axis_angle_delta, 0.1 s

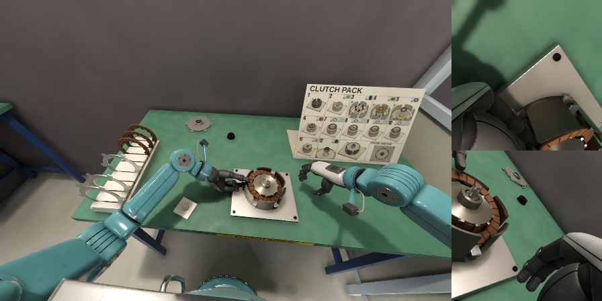R 445 -246 68, 10 6 -99, 85 52 12, 40, tips 15 19 124, 23 74 125, 7 74 125. L 432 -30 71, 2 -100 2, 10 2 99, 0, tips 15 -36 125, 16 -57 125, 6 -45 63. Base. Camera 135 8 546, 67 7 -74, 10 -100 0

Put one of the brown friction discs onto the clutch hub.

right position: 0.0 0.0 0.0; gripper: 4.0; thumb: 0.0 0.0 0.0; index: 0.0 0.0 0.0; middle: 0.0 0.0 0.0
left position: 0.1 2.2 0.1; rotation: 0.98 -0.18 -0.13 7.6; gripper: 1.2; thumb: 0.0 0.8 -0.1; index: -0.1 -0.9 0.0; middle: 0.0 0.1 0.6
base: 0.0 0.0 0.0
